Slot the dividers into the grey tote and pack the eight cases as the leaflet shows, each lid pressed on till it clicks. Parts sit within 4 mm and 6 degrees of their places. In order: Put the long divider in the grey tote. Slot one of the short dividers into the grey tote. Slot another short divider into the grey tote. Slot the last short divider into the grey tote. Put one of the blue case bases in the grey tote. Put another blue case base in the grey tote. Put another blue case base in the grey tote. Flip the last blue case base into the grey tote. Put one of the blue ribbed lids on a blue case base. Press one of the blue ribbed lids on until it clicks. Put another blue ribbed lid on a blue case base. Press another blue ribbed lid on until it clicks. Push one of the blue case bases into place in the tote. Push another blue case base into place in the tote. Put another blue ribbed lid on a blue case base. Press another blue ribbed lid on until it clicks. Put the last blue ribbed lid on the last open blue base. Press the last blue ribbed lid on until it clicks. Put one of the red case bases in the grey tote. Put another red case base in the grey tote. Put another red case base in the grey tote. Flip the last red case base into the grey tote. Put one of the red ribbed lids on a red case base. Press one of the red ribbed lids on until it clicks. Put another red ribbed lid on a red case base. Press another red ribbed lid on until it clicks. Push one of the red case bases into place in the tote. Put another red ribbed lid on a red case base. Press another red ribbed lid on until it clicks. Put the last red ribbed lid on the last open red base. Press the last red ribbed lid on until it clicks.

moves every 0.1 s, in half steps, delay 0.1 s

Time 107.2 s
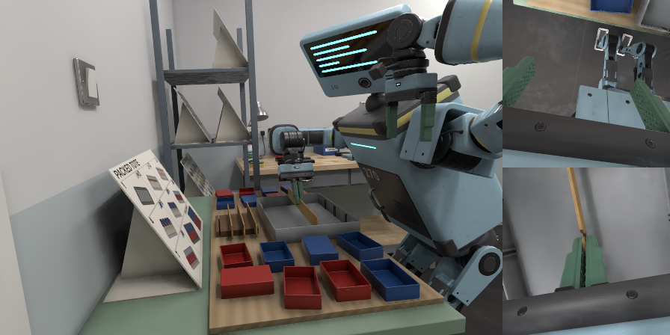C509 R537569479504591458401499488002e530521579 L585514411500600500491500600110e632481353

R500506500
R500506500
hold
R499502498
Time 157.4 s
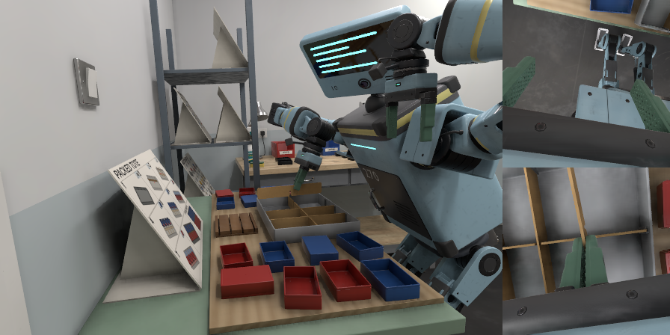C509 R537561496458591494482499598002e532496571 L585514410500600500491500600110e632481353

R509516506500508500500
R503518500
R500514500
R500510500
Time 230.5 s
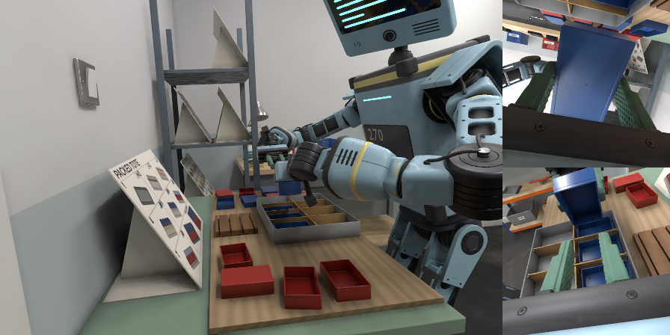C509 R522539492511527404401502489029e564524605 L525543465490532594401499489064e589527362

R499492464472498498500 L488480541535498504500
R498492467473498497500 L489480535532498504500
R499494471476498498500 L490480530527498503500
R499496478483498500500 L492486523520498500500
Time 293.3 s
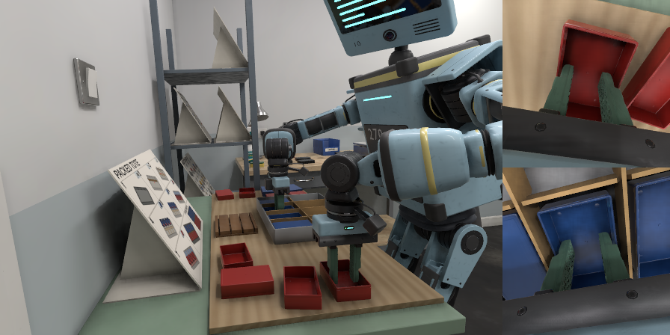C509 R520578485500600500513500401030e540517559 L542579383500600500400500492030e609508347

hold
hold
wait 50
R503500500
hold
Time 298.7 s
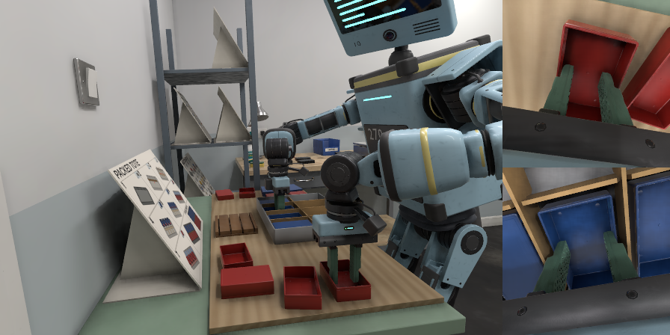C509 R520578485500600500513500401040e540517559 L542579383500600500400500492030e609508347

R503500500
R503500500
hold
R501500502
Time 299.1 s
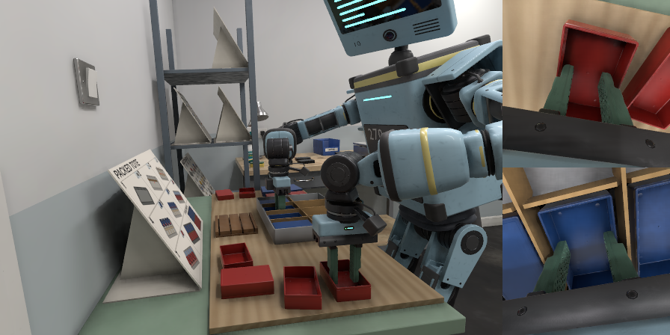C509 R521578485500600500513500401040e540517560 L542579383500600500400500492030e609508347

hold
hold
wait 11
R502502499500500500490
hold
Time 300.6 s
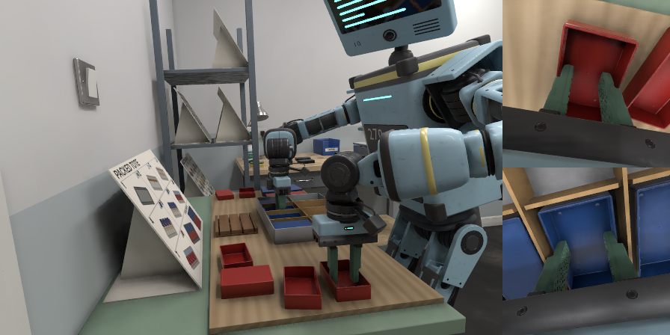C509 R521578485500600500513500401040e540517560 L542579383500600500400500492030e609508347

hold
hold
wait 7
R498492501
R498482501
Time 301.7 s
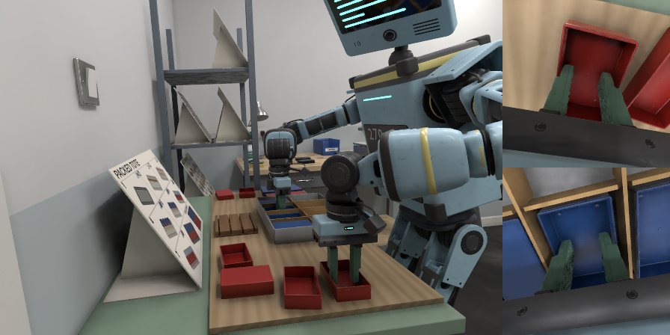C509 R521578485500600500513500401030e540517560 L542579383500600500400500492030e609508347

R500472500
R502468499
R502464489
R504464475
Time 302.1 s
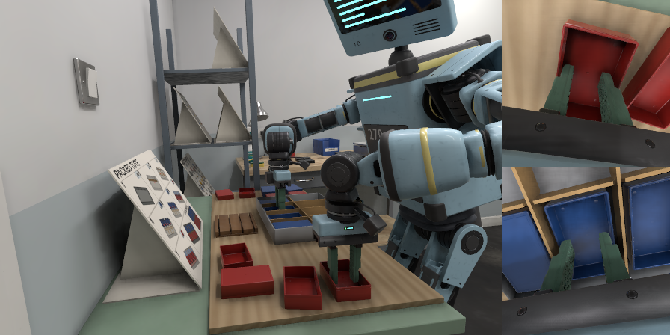C509 R521571485500600500513500401030e539514559 L542579383500600500400500492030e609508347

R507478448
R508494423
R509504417
R507512428
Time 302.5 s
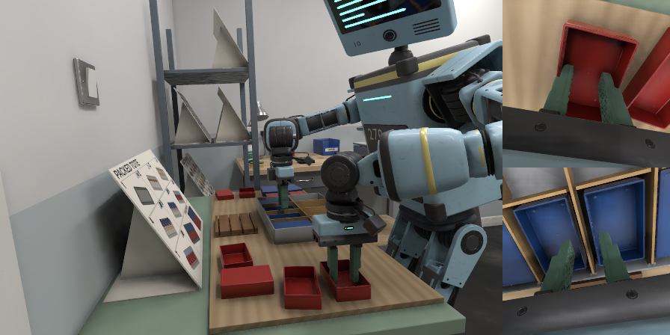C509 R523568470500600500513500401030e538512545 L542580383500600500400500492030e609508347

R504524458
R499532486
R497534500
R500532500
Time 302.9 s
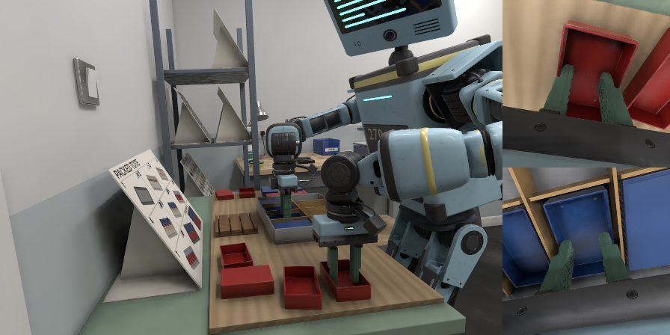C509 R523574465500600500513500401030e539514539 L542579383500600500400500492030e609508347

R502524499
R500514500
hold
R500502500
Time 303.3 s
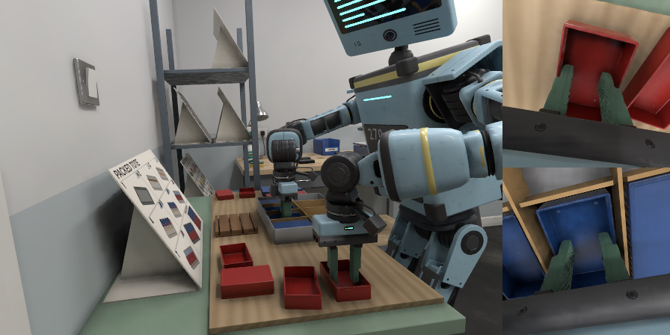C509 R523578465500600500513500401030e540517539 L542579383500600500400500492030e609508347

hold
hold
R500500500500500500515
hold
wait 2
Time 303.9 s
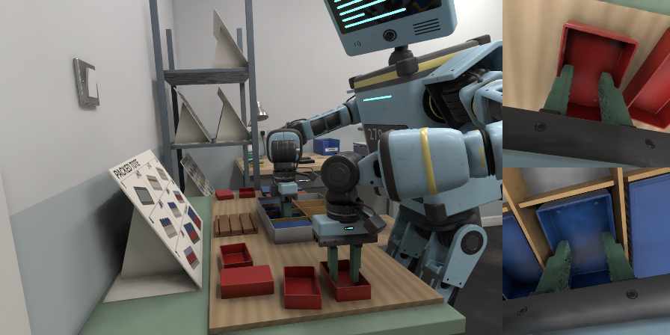C509 R523578465500600500513500401040e540517539 L542579383500600500400500492030e609508347

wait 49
R501500502
R502498503
hold
R500500503
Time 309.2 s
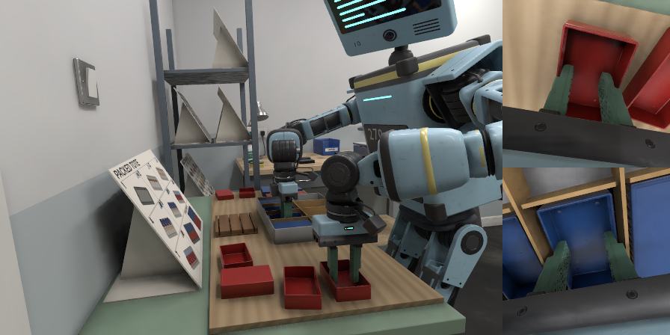C509 R523578465500600500513500401040e540517540 L542579383500600500400500492030e609508347

hold
hold
R501500502
hold
hold
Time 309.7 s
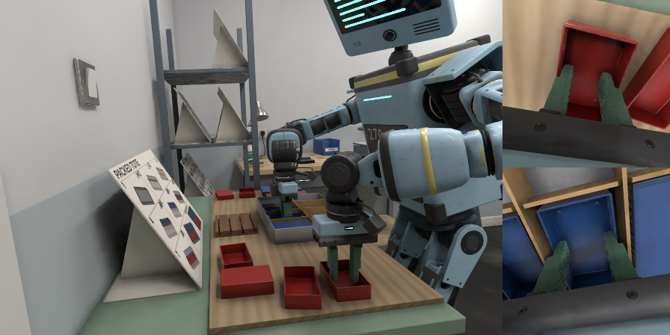C509 R523578465500600500513500401040e540517540 L542579383500600500400500492030e609508347

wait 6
R500500500500500500490
hold
hold
hold
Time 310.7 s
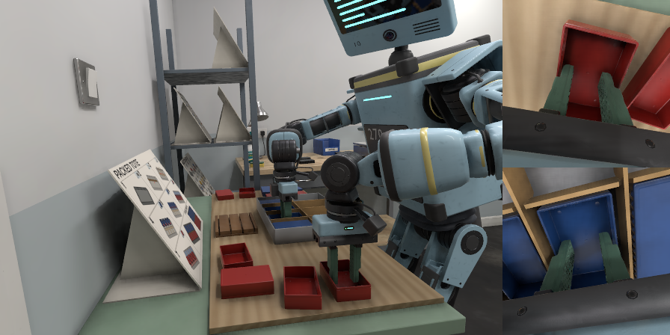C509 R524578465500600500513500401030e540517540 L542579383500600500400500492030e609508347

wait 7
R499494498
R500486497
R500478497
R499470498
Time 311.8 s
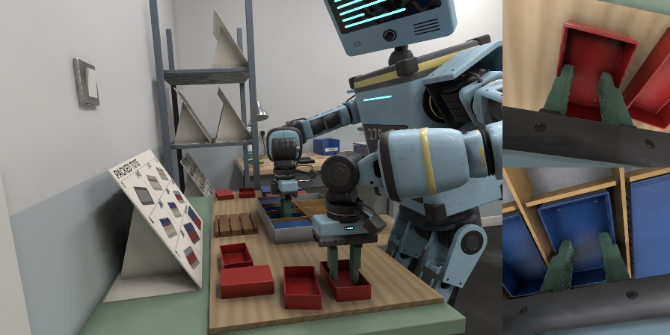C509 R524576465500600500513500401030e540516540 L542579383500600500400500492030e609508347

R498460501
R499452506500504500503
R498460528500514500500
R497476554500524500505
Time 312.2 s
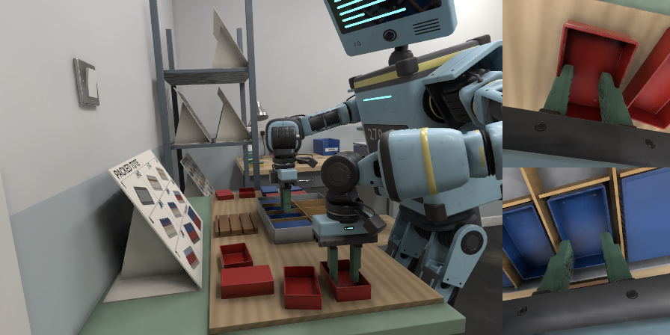C509 R523567466500600500511500401033e539512541 L542579383500600500400500492030e609508347

R496492570500530500500
R495498575502532499504
R495502575502534499500
R497504574500534500504
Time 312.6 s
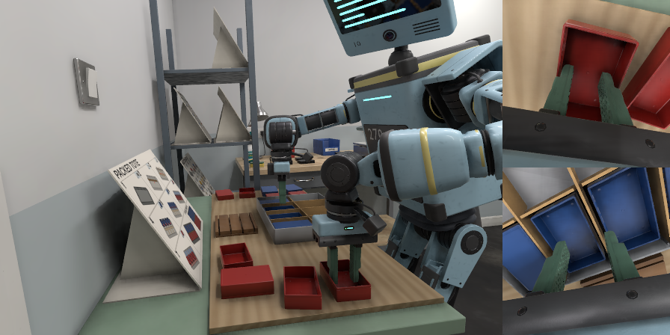C509 R523565481500600500488500401042e538511555 L542580383500600500400500492030e609508347

R497504577500534500500
R495502578499534498505
R494500576499534498500
R494500576502534499504
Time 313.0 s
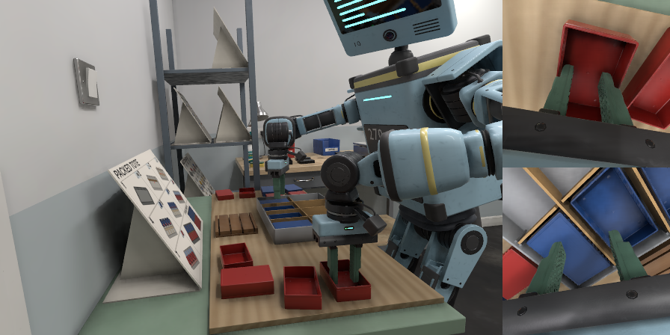C509 R522566498500600499462499407051e540512571 L542579383500600500400500492030e609508347

R495500575502534499500
R494500574500534500504
R493502575500534500500
R494502576502534499504
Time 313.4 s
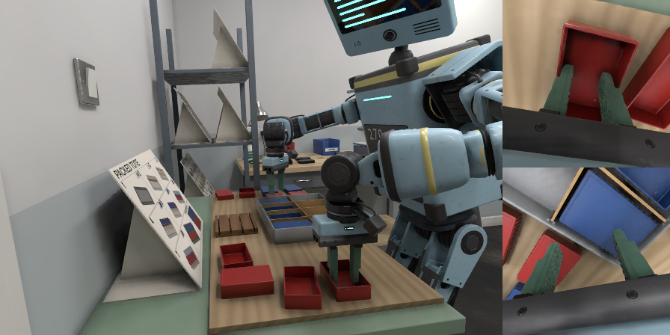C509 R521566515500600499440500420059e546512586 L542579383500600500400500492030e609508347

R494502576502534499500
R495500575500534500504
R495500575500534500500
R493500575500534500505
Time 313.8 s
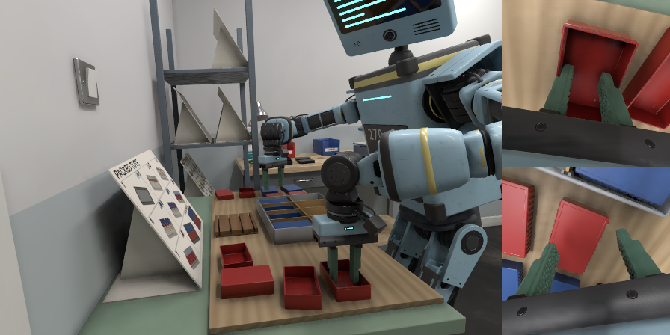C509 R520566531500600500421500439067e553511599 L542580383500600500400500492030e609508347

R493500575500534500500
R493500575500534500504
R494502574500534500500
R497502574502534499504
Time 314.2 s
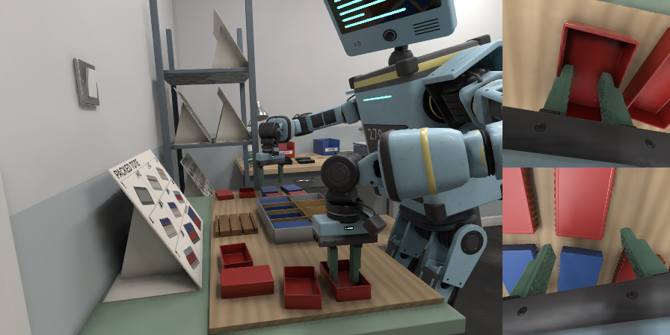C509 R518566548500600499408500462076e562510610 L542579383500600500400500492030e609508347

R495502575502534499500
R493502575500534500503
R494510566500530500500
R497520554500526500500
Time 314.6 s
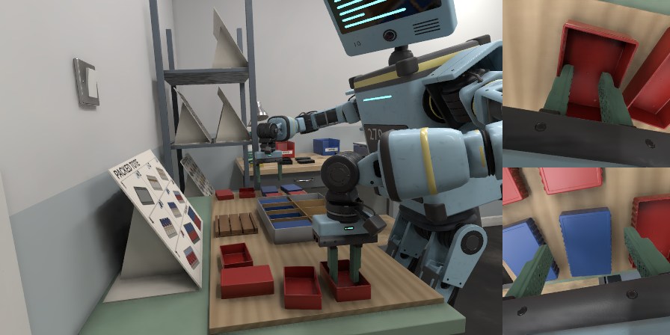C509 R517567564500600499401500486083e571507618 L542579383500600500400500492030e609508347

R498530531500516500500
R498532511
R500526500
R500516497
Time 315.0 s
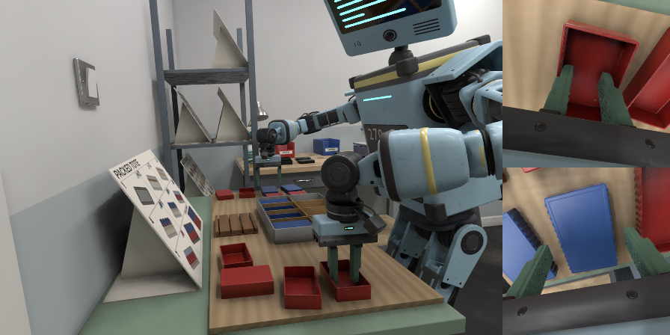C509 R517573570501600499400501496083e574508620 L542580383500600500400500492030e609508347

hold
hold
hold
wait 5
R500504500
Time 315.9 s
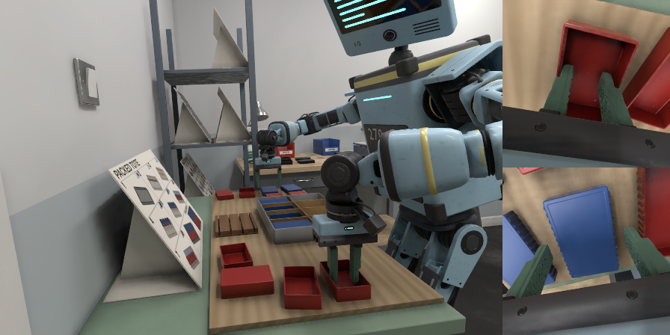C509 R517574569500600499400500496083e574509620 L542579383500600500400500492030e609508347

R500506500
R500510500
R500510500
R500510500
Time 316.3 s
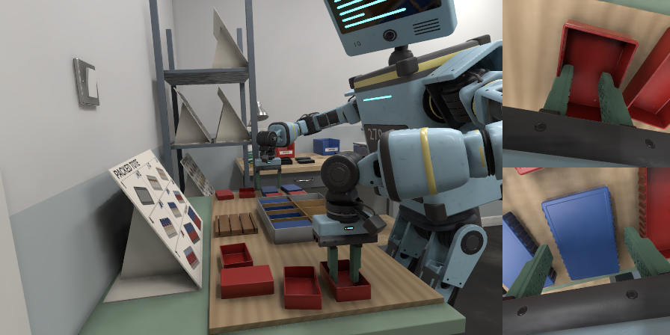C509 R517576569500600499400500496083e574509620 L542579383500600500400500492030e609508347

R500510500
R500508500
hold
hold
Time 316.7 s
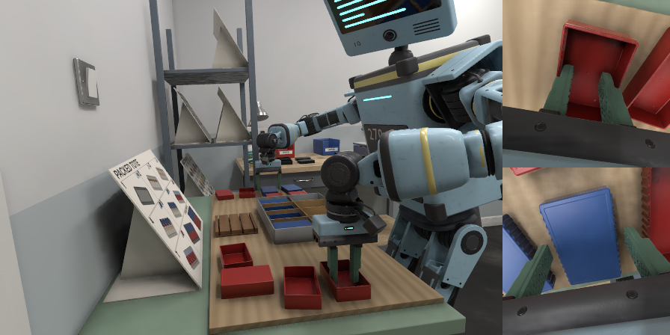C509 R517578569500600499400500496083e574510619 L542579383500600500400500492030e609508347

R500500500500500500479
hold
hold
hold
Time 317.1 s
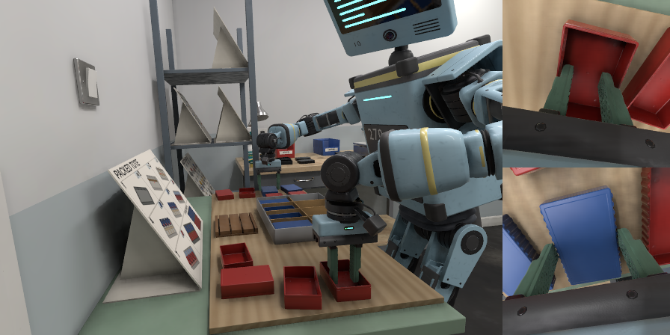C509 R517578569500600499400500496069e574510619 L542579383500600500400500492030e609508347

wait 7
R500492500
R500480500
R500466500
R500456500
R500450500
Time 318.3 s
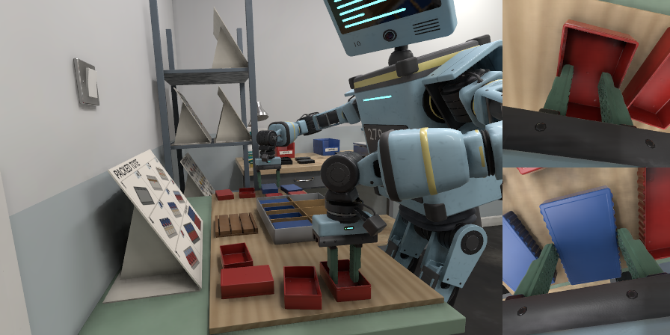C509 R517574569500600499400500496069e574509620 L542579383500600500400500492030e609508347

R499450496500498500500
R501460474500488500500
R502472452500478500500
R502484434501470502500
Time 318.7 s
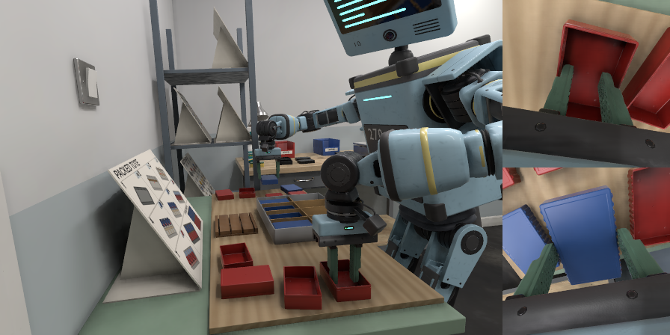C509 R517563567500600499400500492069e573506620 L542579383500600500400500492030e609508347

R503494429500466503500e462502471
R506498426498466501500
R509498424498466501500
R509500424500466503500
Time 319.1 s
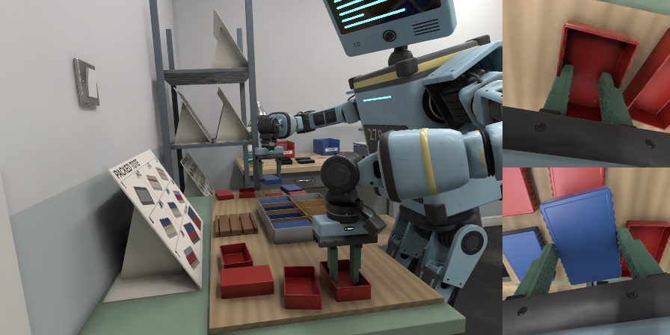C509 R518561552499600499405499468069e565507614 L542580383501600500400501492030e609509347

R508502423500466503500
R505500422498464501500
R505500422498464501500
R505500425498466501500
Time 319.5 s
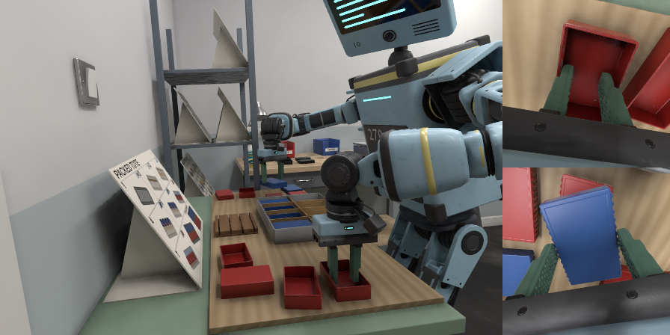C509 R519561535498600498417497444069e556510604 L542579383500600500400500492030e609509347

R507498425500466503500
R507500425500466503500
R507502425498466501500
R507502425498466501500
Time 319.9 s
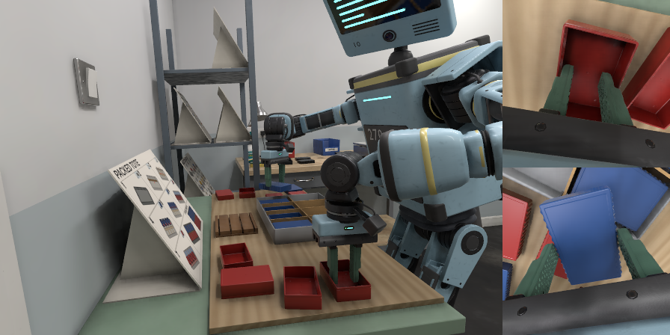C509 R521561517497600497437496422069e547512589 L542579383500600500400500492030e609509347

R509500424500466503500
R509500421500464503500
R507498421498464501500
R505498422498466501500
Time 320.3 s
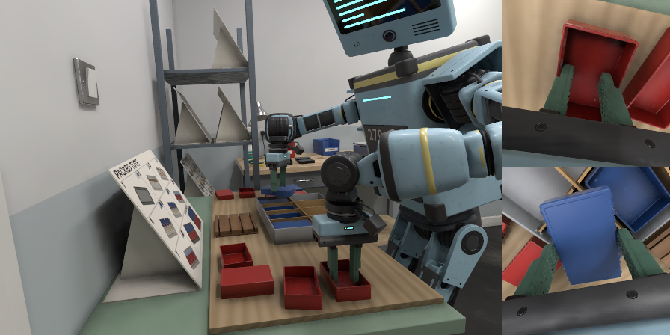C509 R522561502497600496457495410069e542512578 L542579383500600500400500492030e609509347

R505500422500466503500
R505502422500466503500
R506500424498466501500
R506500424498466501500
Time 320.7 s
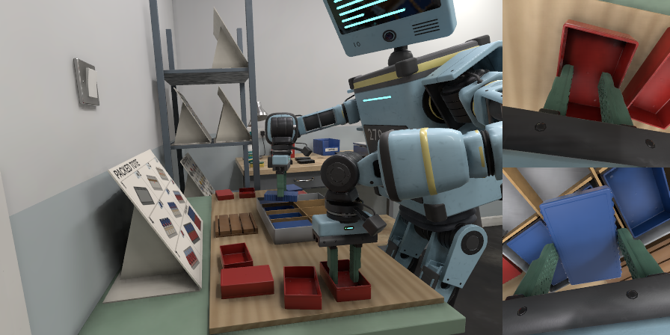C509 R523562485497600495482495402069e539512563 L542579383500600500400500492030e609509347

R506502426500466503500
R504508438500470503500
R502512452498478501500
R500518473498488501500
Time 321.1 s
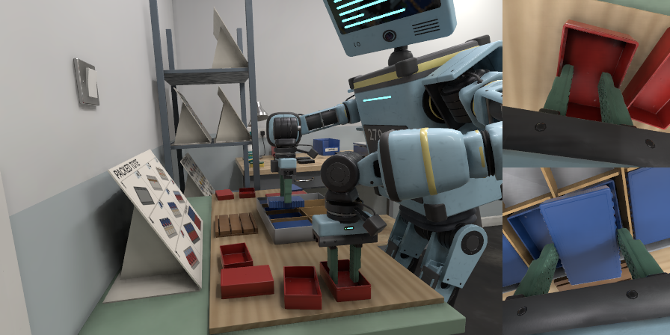C509 R524562469497600494507494400069e538511548 L542579383500600500400500492030e609509347

R500522493
R500520503
R500514503
R498508501
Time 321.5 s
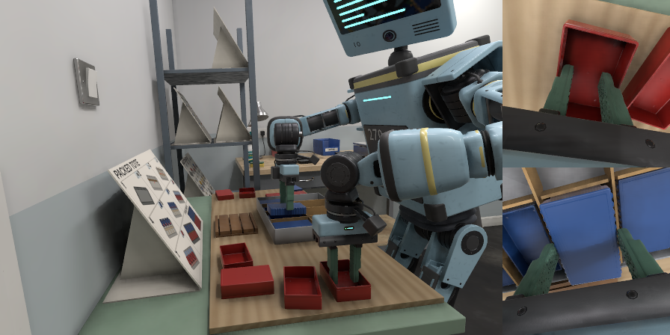C509 R524566466497600493513494401069e538513545 L542579383500600500400500492030e609509347

R498504501
R500502500
hold
hold
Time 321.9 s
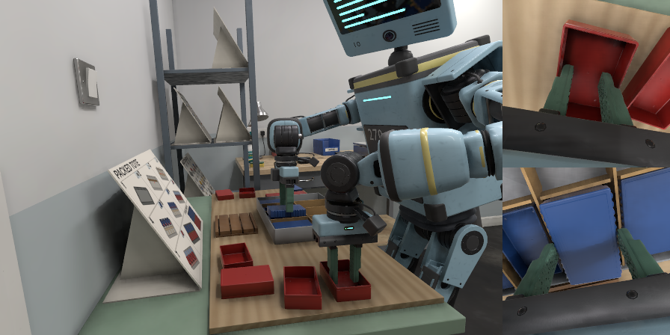C509 R524568466497600493513494401069e538513545 L542579383500600500400500492030e609508347

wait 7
R500502500500498500500
R500504503
R500506503
hold
R500504500
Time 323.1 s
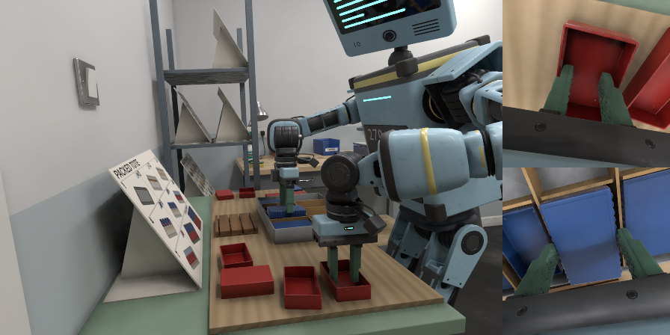C509 R524569466497600493513494401069e538514546 L542579383500600500400500492030e609509347

R500506500
R500506500
hold
hold
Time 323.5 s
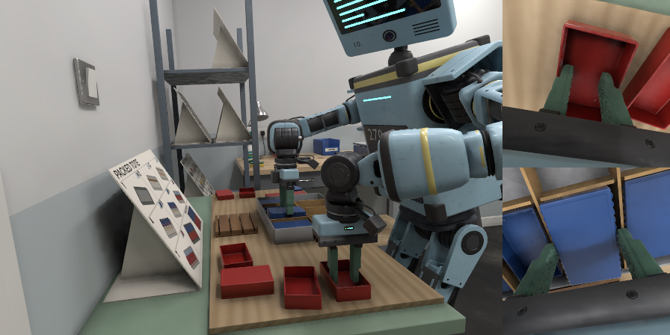C509 R524570466497600493513494401069e539514546 L542579383500600500400500492030e609509347

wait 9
R499500498
hold
hold
R499500498502500499500
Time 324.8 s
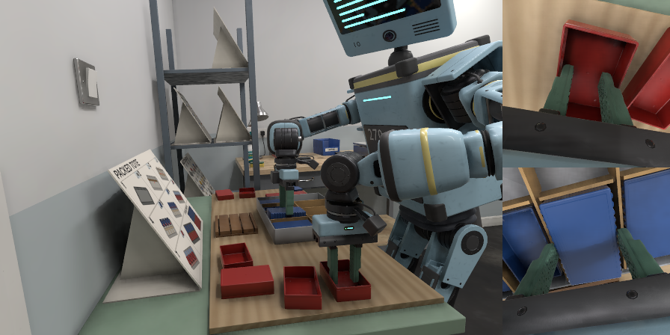C509 R524570466497600493513494401069e539514545 L542579383500600500400500492030e609509347

R500502497
R500502497502500499500
R500502500503500498500
R500500500504500499500
